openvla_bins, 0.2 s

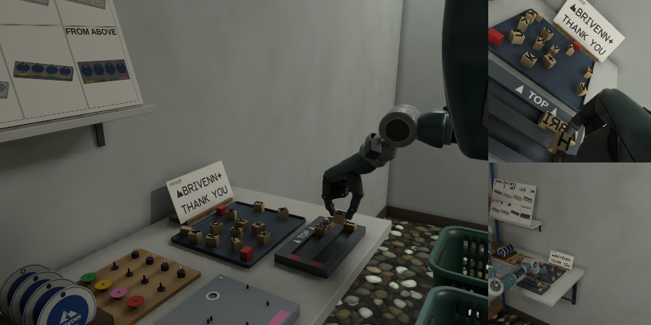R 206 105 844, 3 96 29, -81 -15 56, 10, tips 15 28 124, 16 63 125, 7 45 62, -10 43 56, -22 41 51. Base. Camera 412, -3 -96 -29

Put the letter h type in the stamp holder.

140 134 127 128 132 128 0 128 128 128 128 128 128 128 128 128 128 128 128 128 128 128 128 128 128
